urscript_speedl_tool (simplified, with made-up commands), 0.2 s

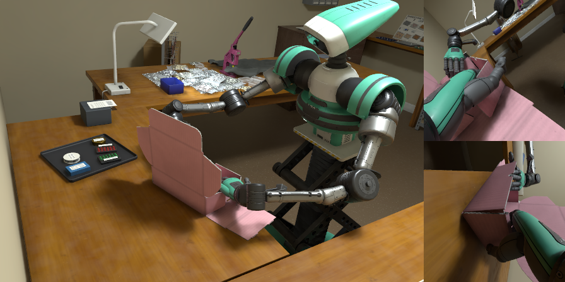R -98 671 1088, -40 76 -51, 75 -4 -66, 23, tips 15 33 124, 21 72 125, 4 71 125, -13 66 122, -28 61 109. L 117 709 965, -10 93 36, 38 37 -85, 0, tips 78 -86 73, 22 -97 125, 11 -98 123, -13 -97 122, -29 -92 108. Base. Camera 1525, 4 46 89, 100 -8 0

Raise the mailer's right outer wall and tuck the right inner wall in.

right: speedl(in_tool([0.000, 0.000, 0.000, 0.00, 0.00, 0.00]), a=5)
right: rq_move(199)
right: set_thumb([0.000, 0.006, -0.001])
right: set_index([0.000, 0.000, 0.000])
right: set_middle([0.000, 0.000, 0.000])
right: set_ring([0.000, 0.000, 0.000])
right: set_little([0.005, 0.021, 0.001])
left: speedl(in_tool([0.000, 0.000, 0.000, 0.00, 0.00, 0.00]), a=5)
left: rq_move(254)
left: set_thumb([0.016, 0.028, 0.012])
left: set_index([0.000, 0.000, 0.000])
left: set_middle([0.000, 0.000, 0.000])
left: set_ring([0.000, 0.000, 0.000])
left: set_little([0.000, 0.000, 0.000])
set_base([0.000, 0.000, 0.00])
